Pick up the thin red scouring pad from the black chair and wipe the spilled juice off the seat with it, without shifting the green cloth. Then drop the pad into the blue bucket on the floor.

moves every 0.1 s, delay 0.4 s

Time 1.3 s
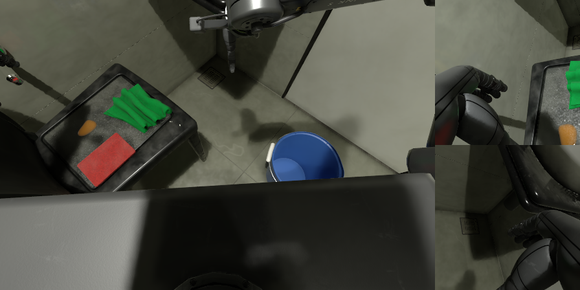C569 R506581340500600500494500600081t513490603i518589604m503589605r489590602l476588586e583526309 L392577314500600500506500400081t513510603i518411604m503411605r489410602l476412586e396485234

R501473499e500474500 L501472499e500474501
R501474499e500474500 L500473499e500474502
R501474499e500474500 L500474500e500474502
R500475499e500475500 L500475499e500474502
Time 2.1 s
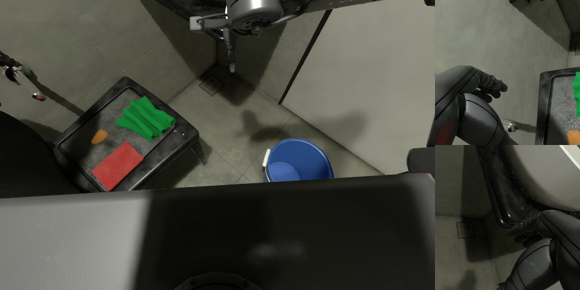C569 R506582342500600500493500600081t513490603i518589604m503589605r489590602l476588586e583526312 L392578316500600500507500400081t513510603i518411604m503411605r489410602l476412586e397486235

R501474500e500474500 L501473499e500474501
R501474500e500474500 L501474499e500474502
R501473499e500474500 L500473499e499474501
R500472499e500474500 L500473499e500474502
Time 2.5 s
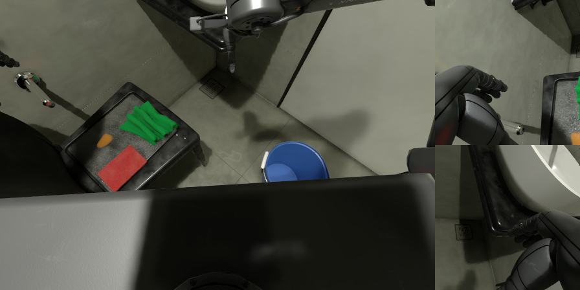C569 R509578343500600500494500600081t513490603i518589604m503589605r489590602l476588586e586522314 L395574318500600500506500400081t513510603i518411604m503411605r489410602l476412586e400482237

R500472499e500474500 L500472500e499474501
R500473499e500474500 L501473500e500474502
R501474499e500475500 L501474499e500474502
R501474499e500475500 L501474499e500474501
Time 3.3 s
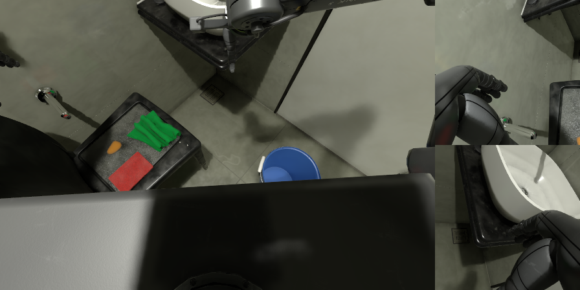C568 R511581338500600500494500600081t513490603i518589604m503589605r489590602l476588586e589526309 L397577312500600500506500400081t513510603i518411604m503411605r489410602l476412586e402485231

R501475499e500476500 L501475499e500475502
R501477499e500477501 L501477499e500474504
R501480499e499478501 L501480499e501473508
R501485499e499482501 L501484499e501478507
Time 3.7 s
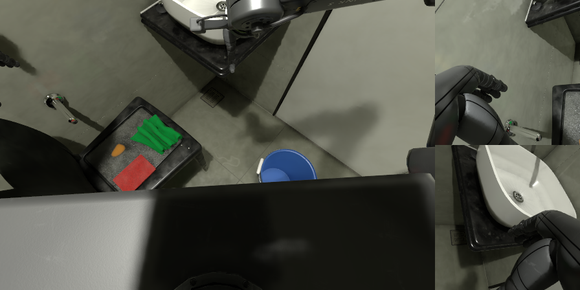C569 R505581341500600500494500600081t513490603i518589604m503589605r489590602l476588586e582525311 L391576315500600500506500400081t513510603i518411604m503411605r489410602l476412586e396484234

R501490499 L500489499e501486505
R501494499 L500494499e500494502
Le500499500
hold
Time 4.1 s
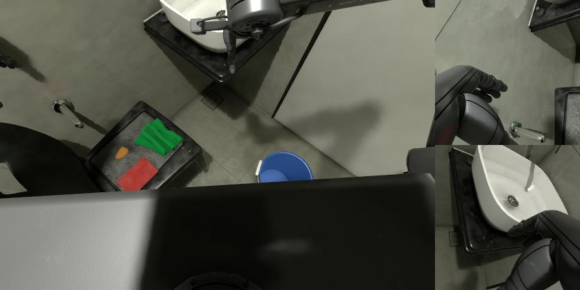C568 R508581340500600500493500600081t513490603i518589604m503589605r489590602l476588586e585525311 L394577314500600500507500400081t513510603i518411604m503410605r489410602l476412586e399484235

L501498499
hold
hold
hold
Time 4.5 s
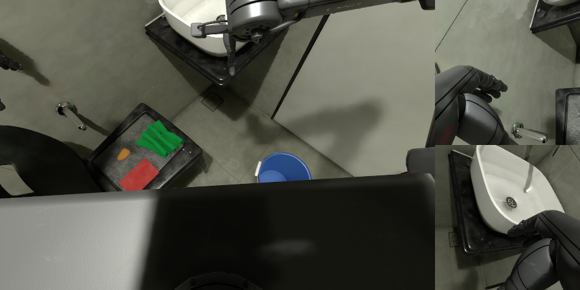C568 R510585340500600500494500600081t513490603i518589604m503589605r489590602l476588586e587529310 L396581314500600500506500400081t513510603i518411604m503410605r489410602l476412586e401487235

L500499498
L497503495499497498500
L491509489498492495500e488510493
L484519480496486490500e479519486
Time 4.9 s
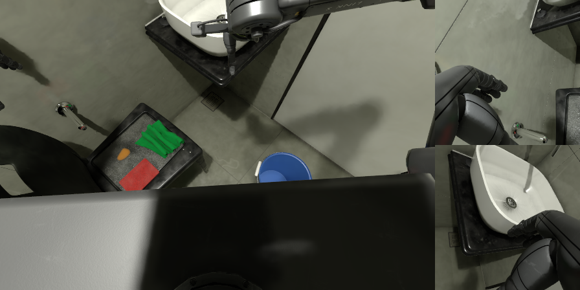C568 R510585340500600500494500600081t513490603i518589604m503589605r489590602l476588586e587529310 L396580314500600500506500400081t513510603i518411604m503410605r489410602l476412586e401487235

R500499499 L480531472494480485500e470531480
L480546464490475481500e465542477
L485562460486472479500e461555478
L495577458482470477500e460567482
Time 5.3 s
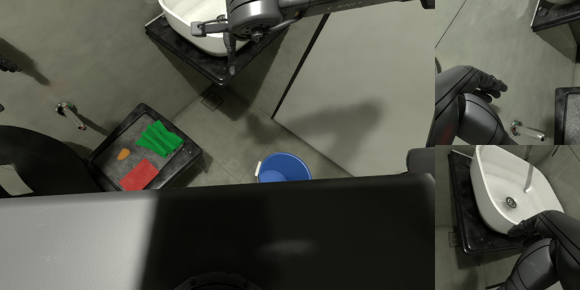C568 R510585340500600500494500600081t513490603i518589604m503589605r489590602l476588586e587529310 L394582312504600498512498401081t513510603i518411604m503410605r489410602l476412586e398490232

L510590459479469477500e461578490
L527599462475471480500e465586502
L543603467472474485500e472593517
Re500500500 L555600475471479492500e480593531
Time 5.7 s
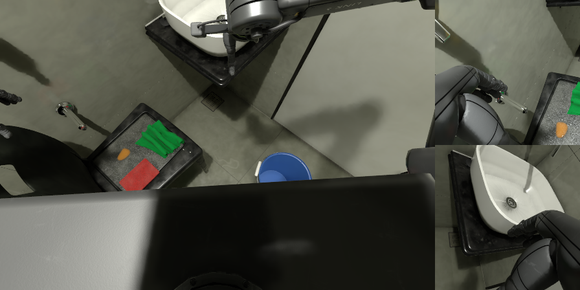C568 R510585340500600500494500600081t513490603i518589604m503589605r489590602l476588586e587529310 L388599300528596491538481409081t513510603i518411604m503410605r489410602l476412586e385508224

L560592484474484501500
L559580494479490510500e500578559
L552567504486494519500e510566569
L541552516495498525500e519551577
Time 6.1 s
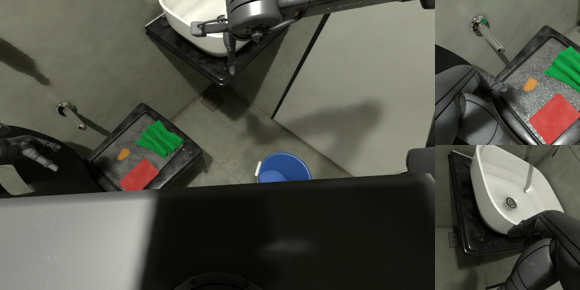C568 R510585340500600500494500600081t513490603i518589604m503589605r489590602l476588586e587529310 L398633287555581479556446437081t513510603i518411604m503410605r489410602l476412586e374538227

L528537528504501529500e525535578
L517522537512503530500e529522574
L510510543518504528500e531511567
L505500545521504524500e530504557
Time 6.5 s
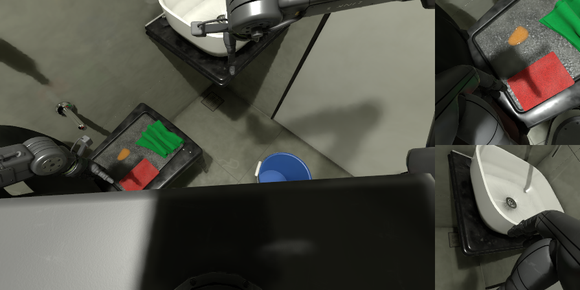C568 R510585340500600500494500600081t513490603i518589604m503589605r489590602l476588586e587529310 L417660284550580467569440459081t513510603i518411604m503410605r489410602l476412586e376562249

L503494542521505518500e526498546
L502492534518504513500e521495535
L501493523513503509500e515496523
L501495512
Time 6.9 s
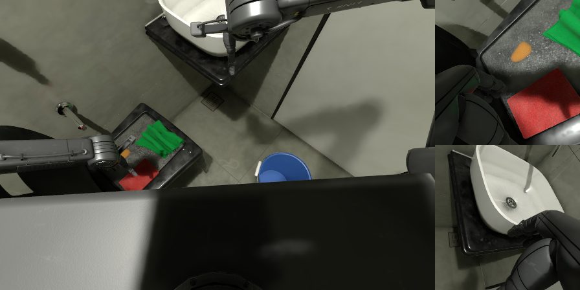C568 R510585340500600500494500600081t513490603i518589604m503589605r489590602l476588586e587529310 L422669297520595477582471451081t513510603i518411604m503410605r489410602l476412586e386568272

hold
hold
hold
hold
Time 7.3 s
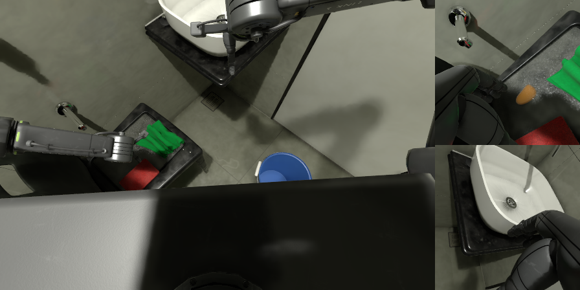C568 R510584340500600500494500600081t513490603i518589604m503589605r489590602l476588586e587529310 L422667309505600496582494444081t513510603i518411604m503410605r489410602l476412586e391567281

hold
hold
L501499499
hold
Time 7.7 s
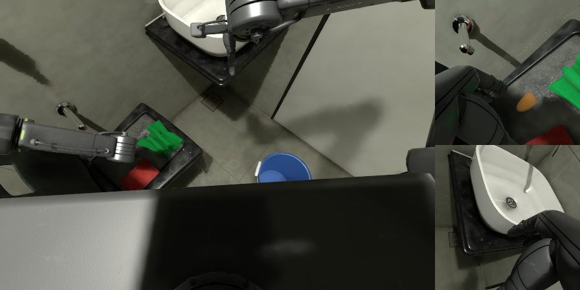C568 R510585340500600500494500600081t513490603i518589604m503589605r489590602l476588586e587529310 L422667310503600497582496444081t513510603i518411604m503410605r489410602l476412586e392567281

hold
L498508496t500496501i500504501m500504500r500504500l500503502e499507496
L496519493i500505501m500505500r500505500e499517491
L492532489t500496501i500506501m500505500r500505500l500503502e499529483
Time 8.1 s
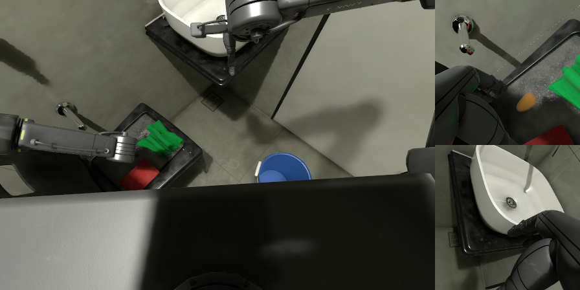C568 R510585340500600500494500600081t513490603i518589604m503589605r489590602l476588586e587529310 L422667310503600497582496444081t513510603i518411604m503410605r489410602l476412586e392567281

L490541487501501500500t500494500i500505500m500505500r500505500l500504502e500535478
L487546485i500504500m500505500r500505500l500504502e502537475
L487546483t500490501i500504500m500503500e506534479
L488540485t500499500i500501500m500502500l501500500e507529483
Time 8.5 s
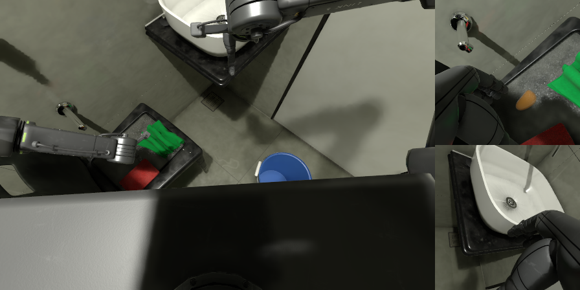C568 R510585340500600500494500600081t513490603i518589604m503589605r489590602l476588586e587529310 L421671308504600497582495444079t513507604i518416605m503414605r490414602l476415587e391572279

L492531488l500501500e506523486
L495518492i500499500e504515490
hold
hold
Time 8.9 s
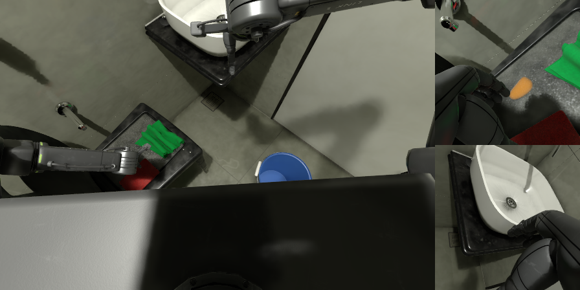C568 R510584340500600500494500600081t513490603i518589604m503589605r489590602l476588586e587529310 L417686304504600497582496443066t513499605i518421605m503419605r490420602l477419589e393583272

L500500499
hold
hold
Le502498506
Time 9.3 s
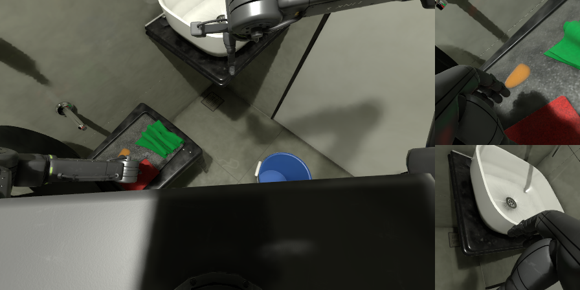C568 R510585340500600500494500600081t513490603i518589604m503589605r489590602l476588586e587529310 L415692301504600498582496443068t513501605i518421605m503420605r490420602l477420589e394587269

Le505495514
L501499500e508491522
Le511490527
Le514489529
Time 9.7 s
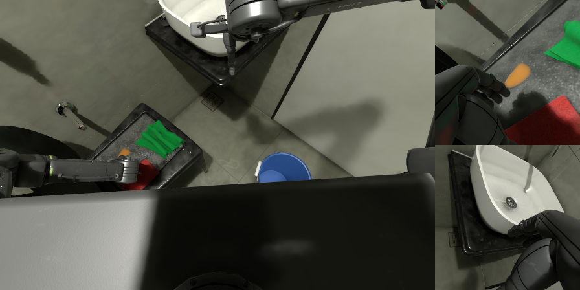C568 R510585340500600500494500600081t513490603i518589604m503589605r489590602l476588586e587529310 L415693301504600498582496443068t513501605i518421605m503420605r490420602l477420589e394587269

Le514490526
hold
hold
hold
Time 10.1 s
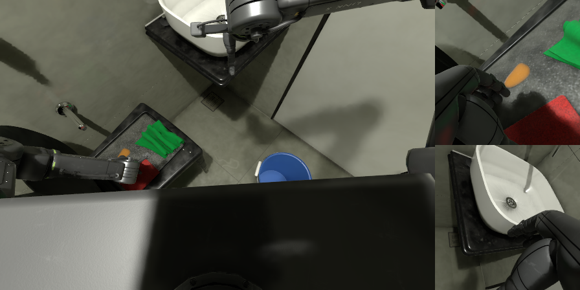C568 R510585340500600500494500600081t513490603i518589604m503589605r489590602l476588586e587529310 L416693301504600498582496443068t513501605i518420605m503420605r490420602l477420589e397584277

hold
L500501499
L500508498
L499517497
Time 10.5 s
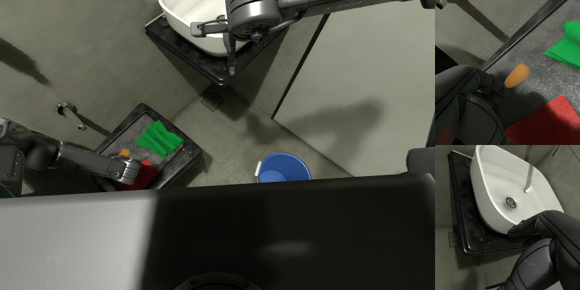C568 R510585340500600500494500600081t513490603i518589604m503589605r489590602l476588586e587529310 L415693301504600498582496443068t513501605i518421605m503420605r490420602l477420589e399582281

L499526495
L499530495499501500500
L499527495
L500521496
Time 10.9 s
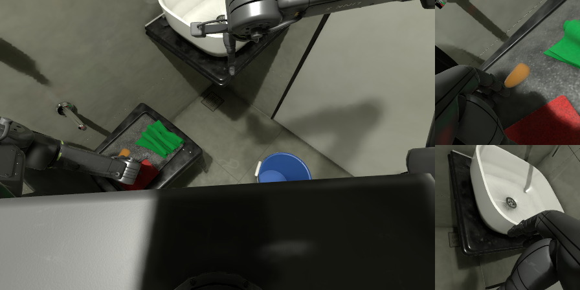C568 R510585340500600500494500600081t513490603i518589604m503589605r489590602l476588586e587529310 L415694301504600498582496443068t513501605i518420605m503420605r490420602l477420589e400584281

L500514497
L500509498
L500505499
L501504499
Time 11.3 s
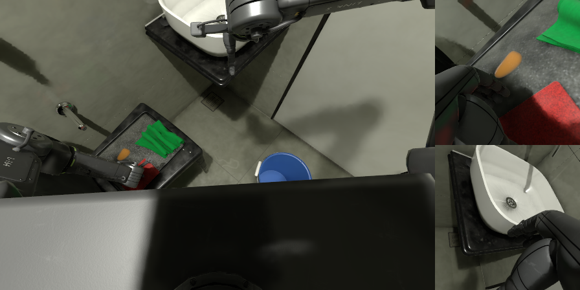C568 R510585340500600500494500600081t513490603i518589604m503589605r489590602l476588586e587529310 L415704300504600497581495442068t513501605i518420605m503420605r490420602l477420589e405591279

L501504499
L501505499
hold
Lm500500501
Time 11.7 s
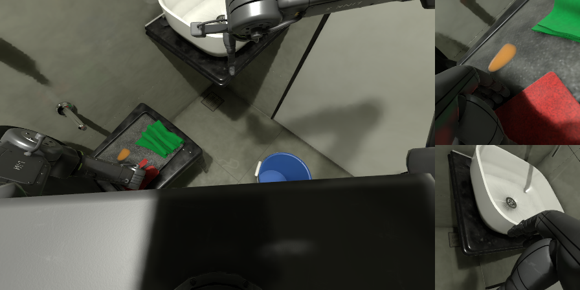C568 R510585340500600500494500600081t513490603i518589604m503589605r489590602l476588586e587529310 L415707299504600497581495442068t513501604i518420605m503420605r490420602l477420589e406593278

hold
hold
Lt500495500i500505500m500506501r500505500l500512503
L500503499
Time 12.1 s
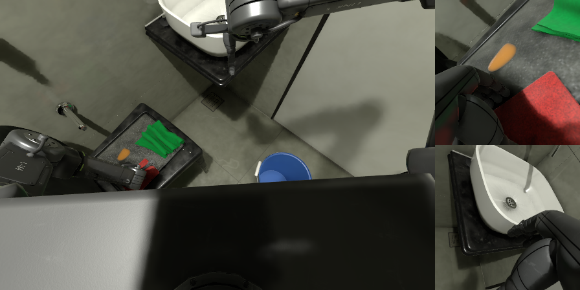C568 R510585340500600500494500600081t513490603i518589604m503589605r489590602l476588586e586529310 L414708300503600497581496442068t513501604i517420605m503420604r490420602l477420589e406594279

Lt500495500r500505500l500510501
Lt500494500i500505500m500506501r500505500l500505500
L501502498t500494500i500506500r500505500l500504500
Lt500494500i500506500r500505500l500506500
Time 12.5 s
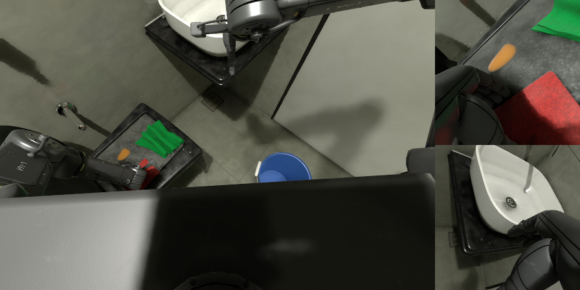C568 R509585340500600500494500600081t513490603i518589604m503589605r489590602l476588586e586529310 L414708300502600498581497442066t513500604i517421605m503421604r490423602l477426591e406594279

Lt500494500i500506500r500505500
Lt500494500i500506500r500505500l500505500
Lt500494500m500501500r500505500l500505500
Lt500494500i500505500r500505500l500505500
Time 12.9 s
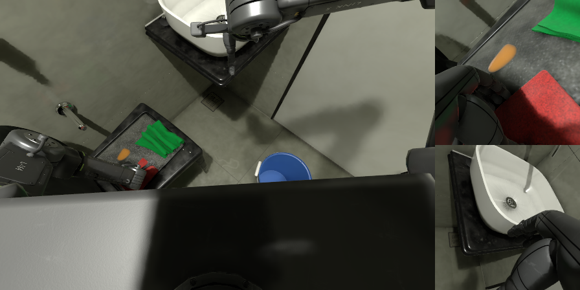C568 R510585340500600500494500600081t513490603i518589604m503589605r489590602l476588586e586529310 L414708300502600498581497442059t512496604i517427605m503422605r490428602l477435592e406594279

Li500505500r500505500l500505500
Lt500494500r500505500l500505500
L501503499t500498500r500505500l500505500
Lr500506500l500505500
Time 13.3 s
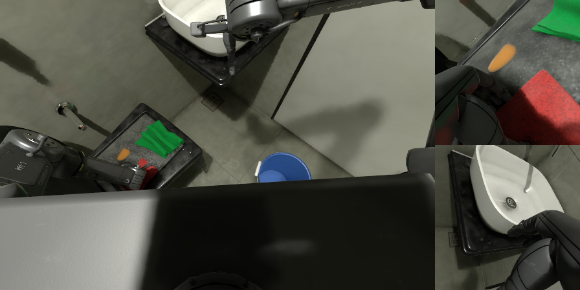C568 R510585340500600500494500600081t513490603i518589604m503589605r489590602l476588586e586529310 L414708300503600497581496442055t512494604i517431605m503422605r490433602l477442592e406594279

Li500505500r500506500l500505500
Lr500506499l500505500
L501502498t501490500i500504500m501503501r500494499l499489501
Lt502474497i500512499m501507500l500479500
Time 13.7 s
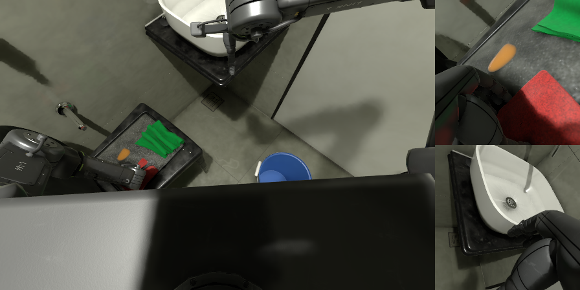C568 R510585340500600500494500600081t513490603i518589604m503589605r489590602l476588586e586529310 L414708300503600497581496442055t512495604i517432605m503422605r489437603l477448592e406594279

L501503498t503460490i500520496m501512499r500495500l501482499
Lt504459486i500522494m500514498r500502500l501494499
Lt504466486i500521494m500513499r500508500l500505500
Lt503477489i500516495m500511499r500511500l500508500
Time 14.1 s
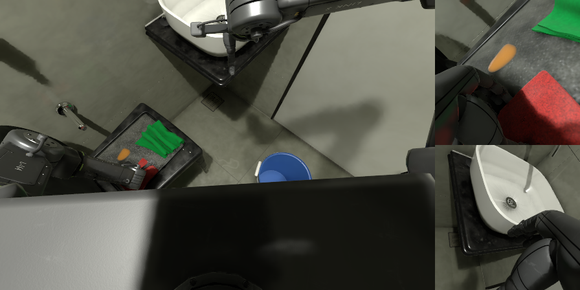C568 R510585340500600500494500600081t513490603i518589604m503589605r489590602l476588586e586529310 L414708300503600497581496442053t512493604i517433605m503423605r489435602l476445593e406594279

Lt502484492i499515495m500509499r500510500l500509500
L500501500t502483491i499517494m500507499r500508500l500507500
L500502499t502482490i499518494m500505499r500506500l500506500
Lt503480489i500519493m500504499r500505500l500505500
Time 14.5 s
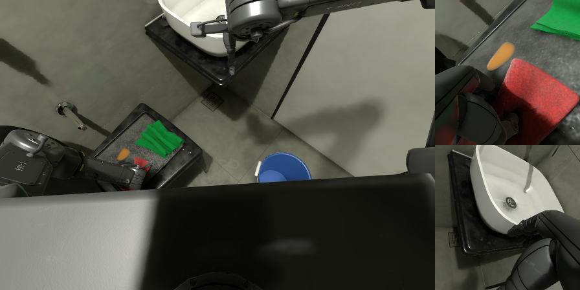C568 R509585340500600500494500600081t513490603i518589604m503589605r489590602l476588586e586529310 L414708300503600497581495442005t515461598i518448603m504439603r489437602l477436592e406594279

Li501519493m500503500
Lt504479488i503520493m500503500r500503500l500503500
Lt504478487r500503500l500503500
L500503499t503477487i503521492m500504499r500503499
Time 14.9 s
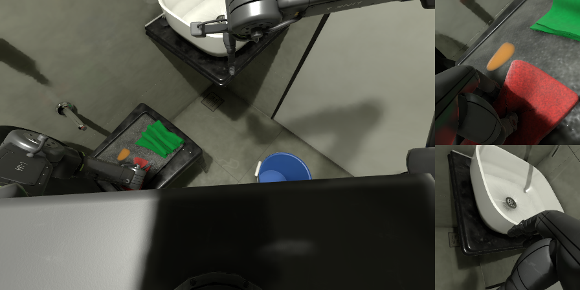C568 R510585340500600500494500600081t513490603i518589604m503589605r489590602l476588586e586529310 L414708300504600497581495442001t514462599i515449604m504447602r489446603l477445592e406594279

Lt504476486i503522491r500503499l501503500
L500503499t504475485m500504499r500503500
Lt504475485i501523490l501503499
L501503499500500500500r501503500
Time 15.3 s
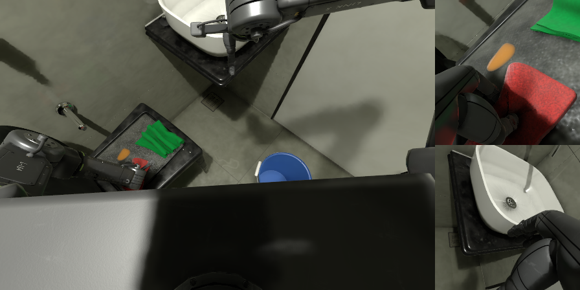C568 R509585340500600500494500600081t513490603i518589604m503589605r489590602l476588586e586529310 L414708300503600497581496442000t514462600i514450604m504449602r489449603l476448592e406594279

Lm500504499
L501502499t503475485i499524490l500502500
Lt504474484
Li498524489m501505498r500502500l500502500
